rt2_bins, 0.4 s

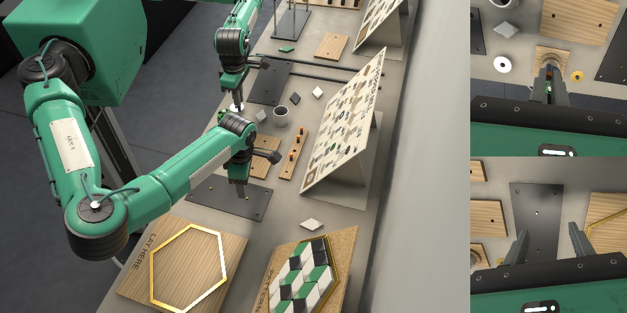R 498 -255 130, 0 0 -100, 0 -100 0, 60. L 441 22 180, 1 0 -100, -21 -98 0, 9. Base. Camera 661 -842 975, -18 62 -77, 98 17 -10

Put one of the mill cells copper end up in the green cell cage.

0 128 128 128 128 128 128 116 96 136 128 128 128 128 255 128 128 128
